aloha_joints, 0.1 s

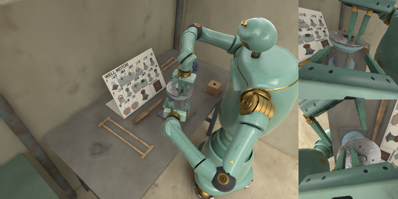R joints 116 1 -90 94 -109 109 -19, 395 72 237, 0 -1 -100, 98 -22 0, 17. L joints 36 58 -36 117 152 -61 122, 407 119 199, -3 -99 -14, -100 3 0, 108. Torso joints 278. Base. Camera 374 871 952, 18 -69 -70, -97 -24 -1
[0.628, 1.012, -0.633, 2.034, 2.661, -1.069, 2.126, 0.98, 2.016, 0.012, -1.567, 1.638, -1.910, 1.904, -0.336, 0.16, 0.278, 0.000, 0.000, 0.000]

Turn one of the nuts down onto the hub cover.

[0.628, 1.012, -0.634, 2.034, 2.661, -1.069, 2.126, 0.98, 2.047, 0.014, -1.600, 1.640, -1.850, 1.851, -0.826, 0.16, 0.278, 0.000, 0.000, 0.000]
